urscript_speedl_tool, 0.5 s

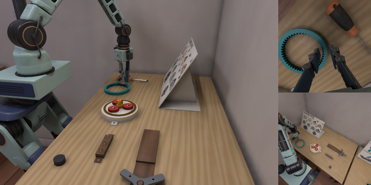R -87 423 1104, 0 100 0, 62 0 79, 28. Base. Camera 466, 0 42 91, 100 1 0

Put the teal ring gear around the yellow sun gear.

speedl(in_tool([0.002, -0.003, 0.031, 0.00, 0.00, 0.00]), a=5)
rq_move(204)
set_base([0.000, 0.000, 0.000])
